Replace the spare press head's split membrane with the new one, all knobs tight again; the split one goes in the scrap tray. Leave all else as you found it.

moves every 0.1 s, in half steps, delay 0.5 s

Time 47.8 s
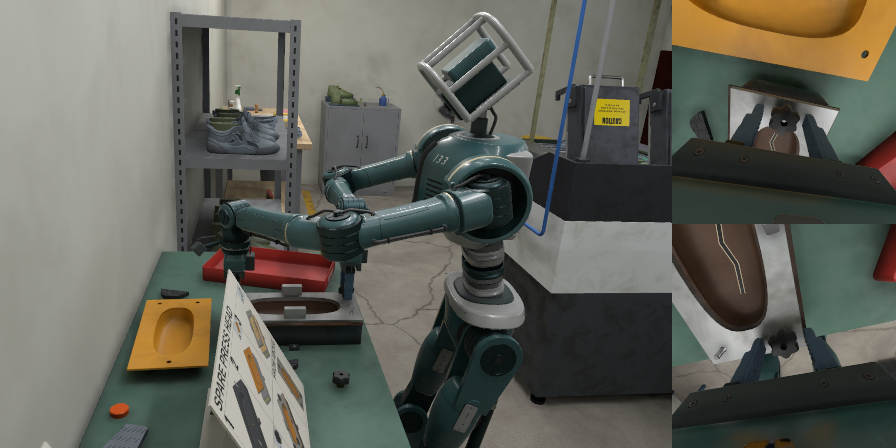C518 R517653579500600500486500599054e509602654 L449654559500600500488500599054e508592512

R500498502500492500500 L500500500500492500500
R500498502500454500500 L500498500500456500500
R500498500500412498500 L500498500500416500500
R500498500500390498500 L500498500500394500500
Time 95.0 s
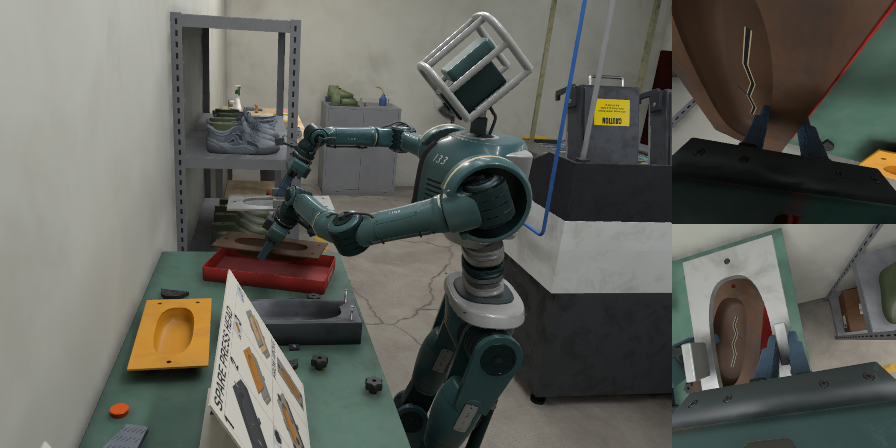C518 R463622686451587493486500599014e559577718 L457655636455586523484518403036e515605555

hold
hold
L502496498
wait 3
L504514502508502498500
L506530504514502498500
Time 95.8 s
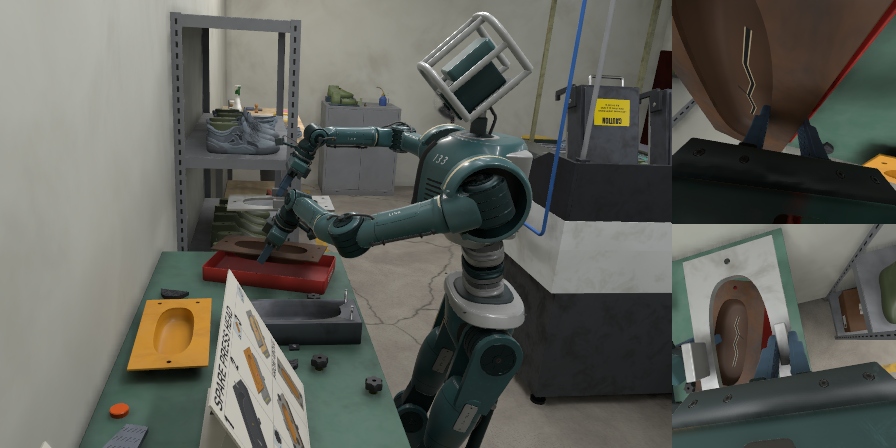C518 R463622686451587493486500599014e560577718 L457656636455586523484518403036e515606555

L504546500512500498500
L502550500
L502542500
L502528502500500500514
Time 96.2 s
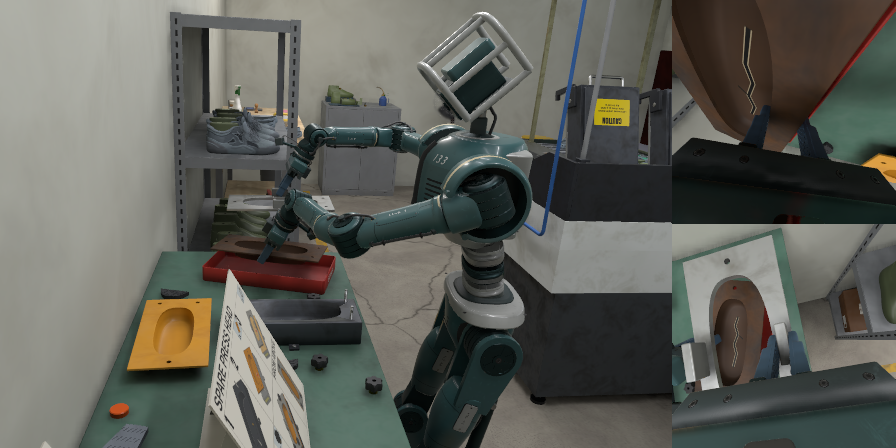C518 R463622686451587493486500599014e560577718 L457656636455586524484518403036e515606555

L502514500
hold
hold
L500498496
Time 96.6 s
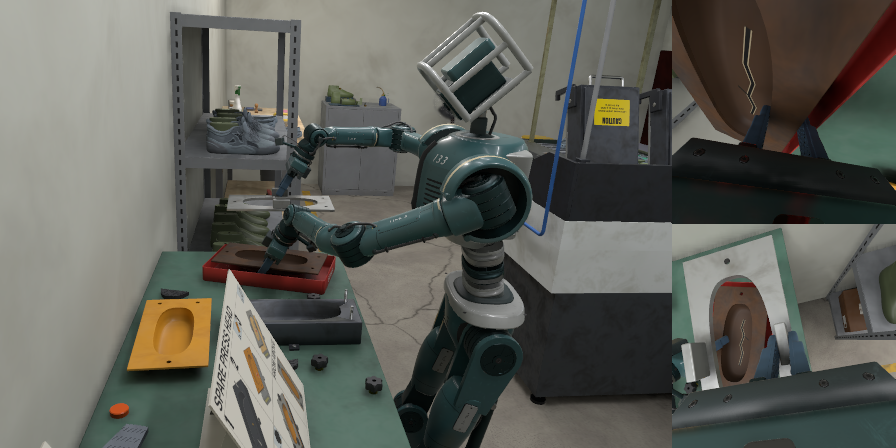C518 R463622686451587493486500599014e560577718 L457667636456585529484524404036e517612554

L512480490
L521456483
L529438475500502500500
R502494498 L529434469498506500508
